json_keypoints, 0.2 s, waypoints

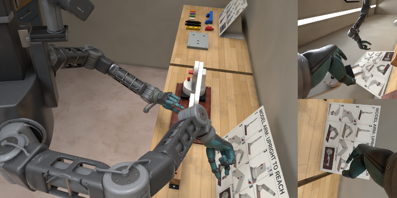R 642 -249 211, 6 -70 -71, 89 37 -28, 15, tips 15 26 124, 15 68 125, 6 43 74, -10 40 66. L 613 142 149, 72 -66 -22, 18 47 -86, 49, tips 15 -3 124, 15 -90 126, 7 -43 74, -10 -40 66. Base. Camera 281 -771 978, 15 77 -63, 99 -17 3
{"right": {"points": [634.6, -165.3, 296.2, 626.7, -255.7, 215.7, 657.9, -242.8, 205.9], "thumb": [14.8, 25.5, 124.4], "index": [14.9, 68.3, 125.3], "middle": [6.3, 43.0, 74.2], "ring": [-10.1, 40.2, 65.6]}, "left": {"points": [527.0, 221.8, 174.3, 619.1, 158.5, 118.8, 607.0, 126.1, 178.2], "thumb": [15.1, -3.0, 124.5], "index": [15.0, -90.2, 125.6], "middle": [6.6, -43.3, 73.8], "ring": [-9.8, -40.0, 65.7]}, "base": [0.0, 0.0, 0.000]}

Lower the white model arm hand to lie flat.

{"right": {"points": [635.1, -165.1, 295.6, 627.0, -255.5, 215.2, 658.5, -242.5, 205.2], "thumb": [14.8, 24.7, 124.4], "index": [14.8, 67.9, 125.2], "middle": [6.3, 43.2, 74.4], "ring": [-10.1, 40.2, 65.7]}, "left": {"points": [554.9, 213.6, 171.6, 646.8, 148.9, 119.3, 635.7, 119.6, 172.6], "thumb": [15.1, -8.1, 124.5], "index": [15.0, -86.2, 125.6], "middle": [6.6, -43.3, 74.0], "ring": [-9.9, -40.0, 65.8]}, "base": [0.0, 0.1, 0.000]}
